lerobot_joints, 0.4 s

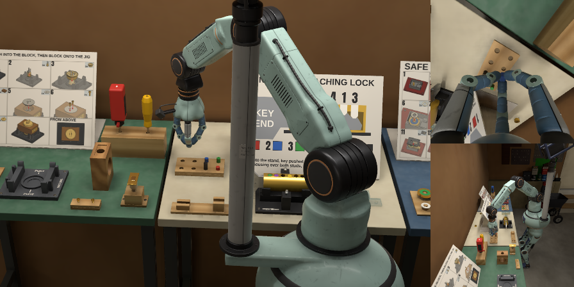R joints -39 47 80 -4 50 40, 463 375 93, 0 0 -100, 100 1 0, 7, tips 0 -11 146, 11 6 146, -9 5 146. Torso joints 318. Base. Camera -1268 193 1163, 85 5 -53, 7 -100 1
{"j1.pos": -38.8, "j2.pos": 46.7, "j3.pos": 80.1, "j4.pos": -3.7, "j5.pos": 49.7, "j6.pos": 40.3, "grip.pos": 5, "thumb_x.pos": 0.0, "thumb_y.pos": -11.4, "thumb_z.pos": 145.7, "index_x.pos": 11.0, "index_y.pos": 5.7, "index_z.pos": 145.7, "middle_x.pos": -8.8, "middle_y.pos": 5.1, "middle_z.pos": 145.5, "t1.pos": 318.5, "forward.pos": 0.0, "left.pos": 0.0, "turn_left.pos": 0.0}

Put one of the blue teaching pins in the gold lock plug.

{"j1.pos": -35.7, "j2.pos": 36.5, "j3.pos": 95.7, "j4.pos": -3.8, "j5.pos": 44.5, "j6.pos": 37.6, "grip.pos": 0, "thumb_x.pos": 0.0, "thumb_y.pos": -3.3, "thumb_z.pos": 141.3, "index_x.pos": -0.4, "index_y.pos": -1.8, "index_z.pos": 138.7, "middle_x.pos": 3.7, "middle_y.pos": -1.0, "middle_z.pos": 137.9, "t1.pos": 318.5, "forward.pos": 0.0, "left.pos": 0.0, "turn_left.pos": 0.0}
